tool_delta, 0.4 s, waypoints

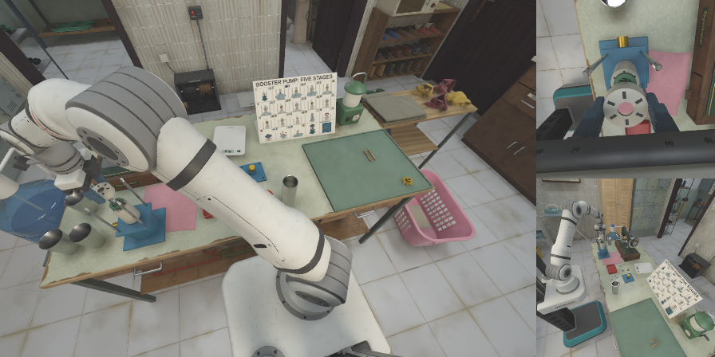R -485 520 330, 0 100 0, -26 0 97, 52. Base. Camera 801, 0 81 58, 100 0 0

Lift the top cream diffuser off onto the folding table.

R499499475500500500490 B500500500
